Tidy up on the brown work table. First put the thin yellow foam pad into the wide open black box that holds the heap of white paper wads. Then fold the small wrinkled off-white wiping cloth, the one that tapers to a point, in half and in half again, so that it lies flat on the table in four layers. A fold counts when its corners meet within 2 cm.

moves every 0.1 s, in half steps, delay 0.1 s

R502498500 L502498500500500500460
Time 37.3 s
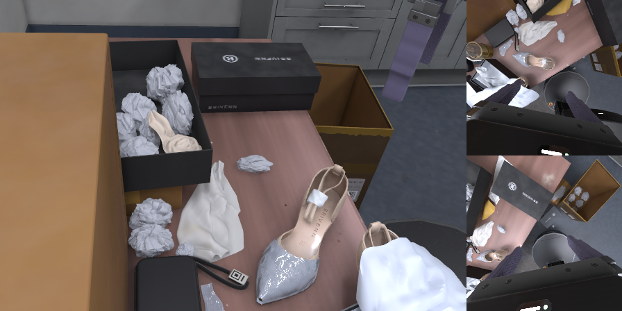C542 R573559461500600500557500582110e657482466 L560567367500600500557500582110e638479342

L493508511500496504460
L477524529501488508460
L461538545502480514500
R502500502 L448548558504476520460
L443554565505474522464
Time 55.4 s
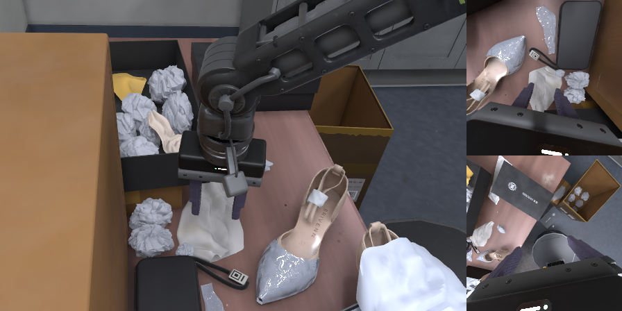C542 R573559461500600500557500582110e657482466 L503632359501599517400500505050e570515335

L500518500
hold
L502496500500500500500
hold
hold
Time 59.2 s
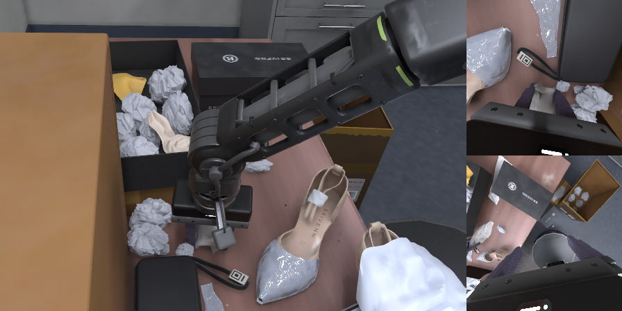C542 R573559461500600500557500582110e657482466 L501649359501598521400500504038e564527334

L502498500500500500490
L502498500500500500490
L502498500500500500490
L502496500500500500490
L502496500500500500491
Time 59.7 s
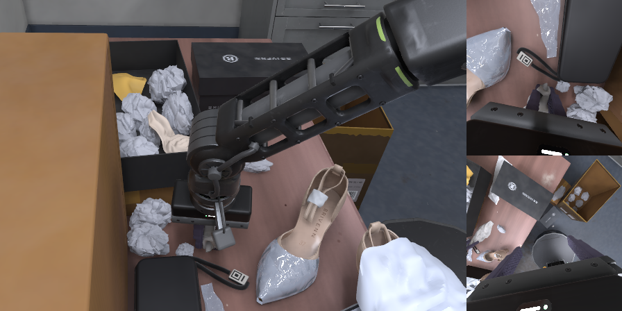C542 R573559461500600500557500582110e657482466 L501649359501598521400500504011e564527334

L502498502500500500494
hold
L502498500
hold
hold
L502498500500498502490
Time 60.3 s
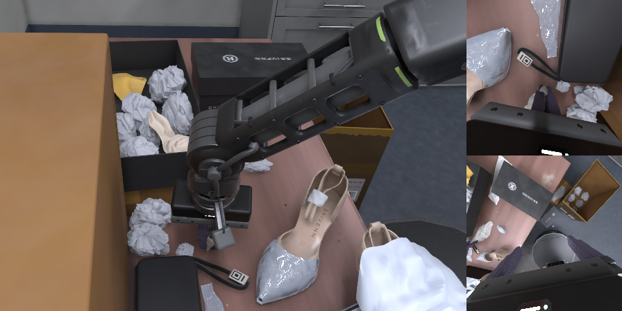C542 R573559461500600500557500582110e657482466 L501649359501598521400500504005e564527334

hold
L502498502500500500500
L502498502
L510496499500496500500
L520496498500492500500
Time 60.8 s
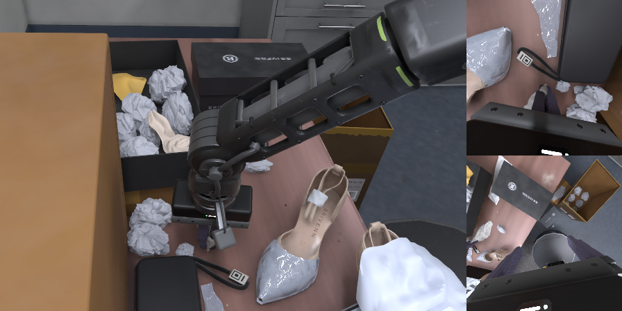C542 R573559461500600500557500582110e657482466 L503649358500598521400500501004e565526334

L522496497500490500500
L518496498500490500500
L512496499
hold
hold
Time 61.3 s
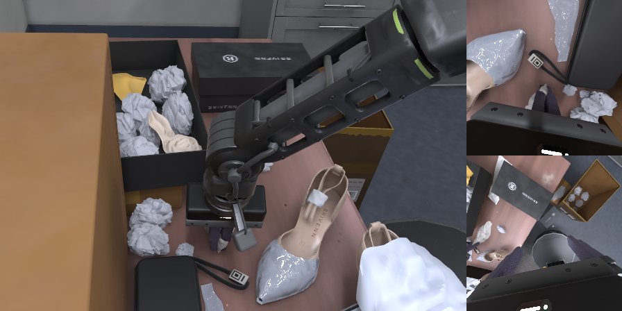C542 R573559461500600500557500582110e657482466 L505648358499598521400500496004e566523333

hold
hold
hold
L500500502
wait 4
L502498500500500500540
L502496500500500500540
L502496502500500500540
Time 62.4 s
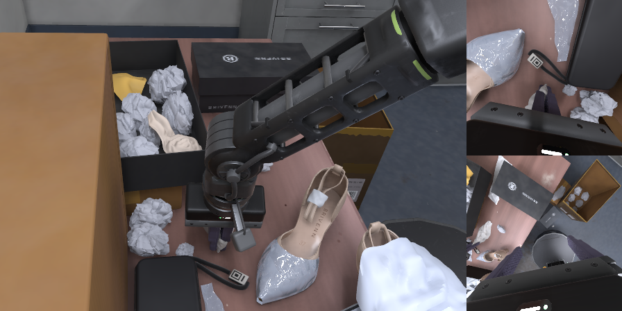C542 R573559461500600500557500582110e657482466 L505649358499598521400500496004e566523333

L502498502498500500540
L502498500498500500540
L502498500500500500540
L502498500500500500540
L502498500500500500540
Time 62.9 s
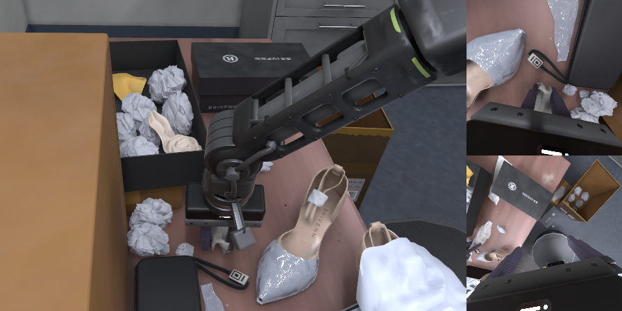C542 R573559461500600500557500582110e657482466 L505649358500598521400500496038e566523334

L502496500500500502540
L502496502500500502540
L502498502500500500540
L502498500500500500535
L502498500
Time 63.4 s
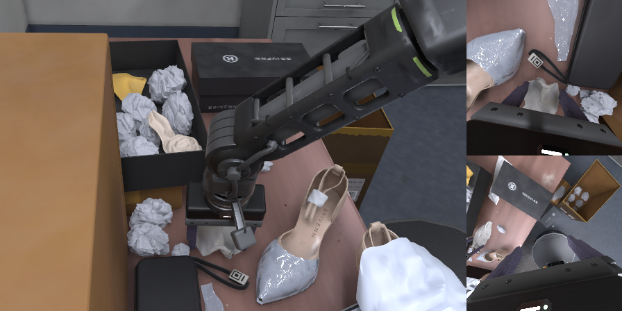C542 R573559461500600500557500582110e657482466 L505649358499598521400500496087e566523333

hold
hold
hold
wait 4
L502496500e501504494
hold
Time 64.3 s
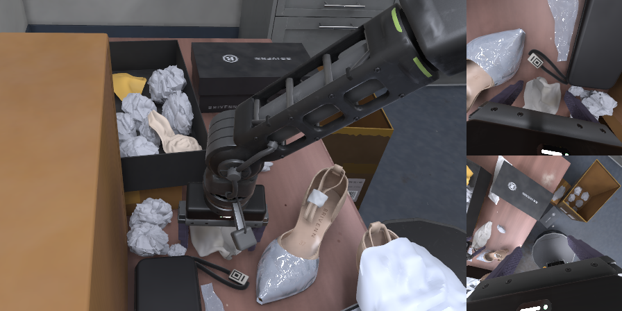C542 R573559461500600500557500582110e657482466 L505648358499598521400500496100e566523333

L502496502
L502496504
L501494512500498500500
L501496524500496500500
L500500532500496500500
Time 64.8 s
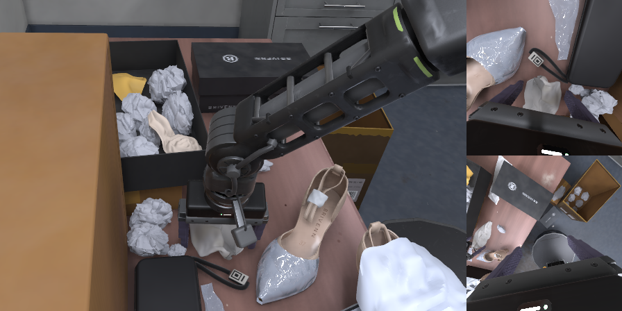C542 R573559461500600500557500582110e657482466 L505648361499598521400500494100e566523334

L498504534
L499504526500498500500
hold
hold
hold
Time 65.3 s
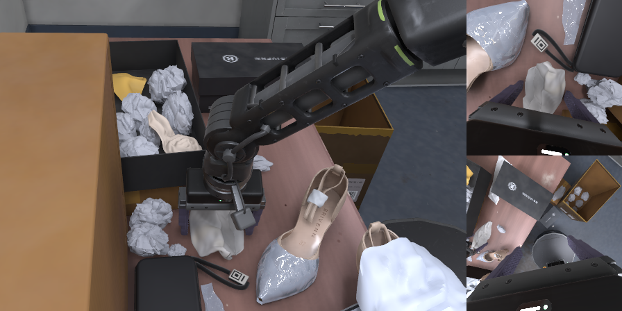C542 R573559461500600500557500582110e657482466 L505649366499598521400500493100e565523337

L502496500500500500460
L502496500500500500460
L502498502500500500460
L502498502500500500460
L502498500500500502490
